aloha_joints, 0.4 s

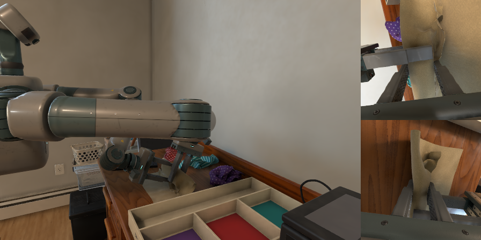R joints 90 35 -100 90 -70 93 -34, 555 -203 33, -41 2 -91, -91 4 41, 28. L joints 93 -18 -123 109 32 -104 46, 560 -169 47, 91 -4 -40, -40 2 -91, 54. Torso joints 582. Base. Camera 158 -876 423, 52 84 -18, 85 -52 2
[1.629, -0.315, -2.148, 1.901, 0.552, -1.807, 0.805, 0.42, 1.573, 0.612, -1.750, 1.572, -1.220, 1.624, -0.592, 0.22, 0.582, 0.000, 0.000, 0.000]

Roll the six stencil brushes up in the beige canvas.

[1.630, -0.315, -2.147, 1.902, 0.553, -1.806, 0.804, 0.51, 1.576, 0.610, -1.752, 1.579, -1.228, 1.622, -0.582, 0.19, 0.582, 0.000, 0.000, 0.000]
